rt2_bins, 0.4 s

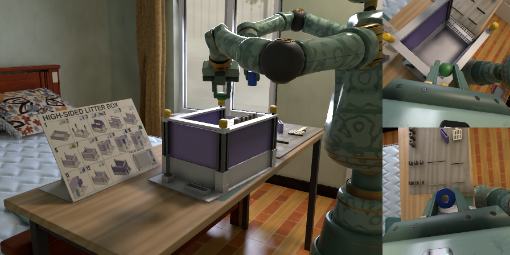R 479 -189 1125, 0 -50 -87, -100 0 -1, 36. L 455 219 1105, 17 -55 -82, -96 -29 0, 31. Base. Camera 28 1280 1265, 44 -87 -23, -89 -45 0

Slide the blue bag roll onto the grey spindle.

0 128 128 128 128 128 128 194 128 128 128 128 128 128 207 149 221 124
